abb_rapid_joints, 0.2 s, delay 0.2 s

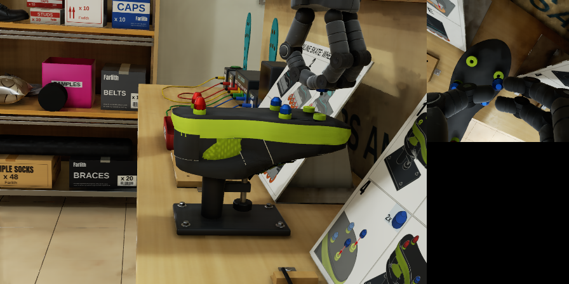R joints 152 20 -136 96 -69 52 -146, 743 -172 233, 4 -2 -100, 45 -89 4, 5, tips 0 -16 159, 15 16 161, -15 7 158. Torso joints 324. Base. Camera 473 -968 359, 14 96 -26, 99 -13 7
MoveAbsJ [152.3,20.5,-136.1,95.8,-69.2,51.5,-145.5], vmax, fine, tool0;
g_MoveTo 5.1;
Set_thumb [0.0,-16.2,158.8];
Set_index [15.2,15.9,160.7];
Set_middle [-15.2,6.9,158.4];
Set_torso [324.4];
Set_base [0.0,0.0,0.0];

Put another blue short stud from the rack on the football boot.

MoveAbsJ [151.1,21.5,-134.6,96.3,-70.4,49.9,-145.5], vmax, fine, tool0;
g_MoveTo 0.0;
Set_thumb [0.0,-12.2,157.8];
Set_index [15.2,8.9,156.7];
Set_middle [-15.2,7.3,158.0];
